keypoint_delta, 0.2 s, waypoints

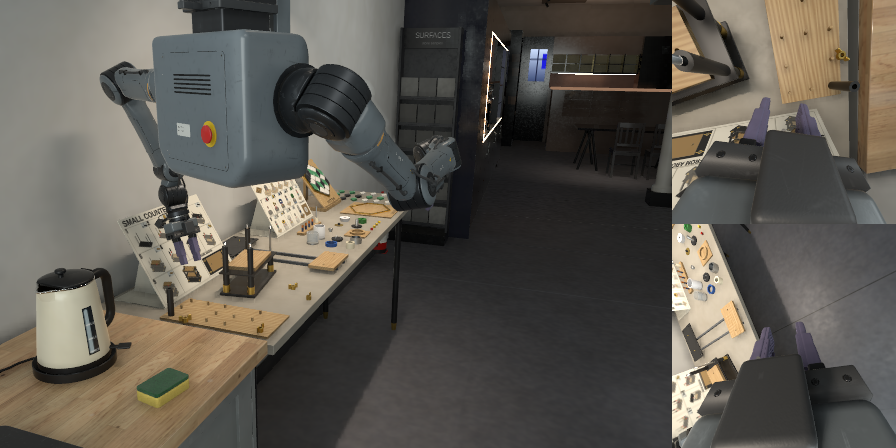R 275 369 1619, 7 81 59, 78 33 -54, 33. L -445 557 1596, 27 94 -21, -63 0 -78, 39. Base. Camera 690, 0 26 96, 100 -2 0

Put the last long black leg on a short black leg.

R500500500504501497497498502 L486508458486500497498500486 B500500500
